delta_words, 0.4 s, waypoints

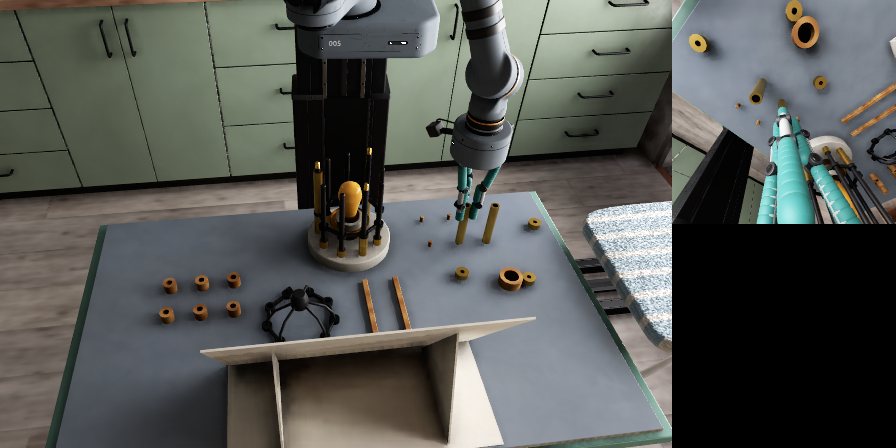R 260 762 840, 0 100 -1, 15 -1 -99, 15. Base. Camera 863, 0 69 72, 100 -1 0

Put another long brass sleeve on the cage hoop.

R left 5 up 57 tipaway 0 close 6
